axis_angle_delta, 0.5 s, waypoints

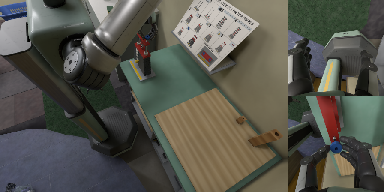R 429 81 1180, 1 -7 -100, 99 -15 2, 28, tips 0 -23 145, 23 18 146, 0 23 147, -23 18 146. L -22 364 471, -17 -12 -98, 96 -25 -13, 126, tips 0 76 145, 23 -74 147, 0 -74 147, -23 -74 147. Base. Camera 95 -561 1701, 23 45 -86, 91 -42 2

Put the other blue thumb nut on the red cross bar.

right position: -0.2 1.0 -2.2; rotation: 0.38 -0.92 0.00 0.5; gripper: 1.3; thumb: 0.0 0.3 -0.1; index: 0.0 0.0 0.0; middle: 0.0 -0.6 -0.2; ring: 0.0 0.0 0.0
left position: 0.0 0.0 0.0
base: 0.0 0.0 0.0
